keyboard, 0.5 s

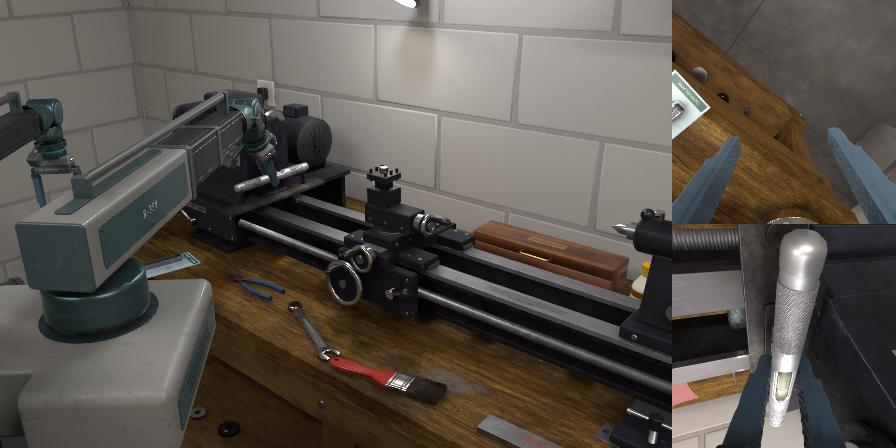R -177 510 1560, 14 81 57, -68 -34 65, 22. L -673 555 1493, 0 100 0, -100 0 -2, 80. Camera 715, -1 38 93, 100 3 0

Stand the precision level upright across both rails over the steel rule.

R> d34 s32 x22
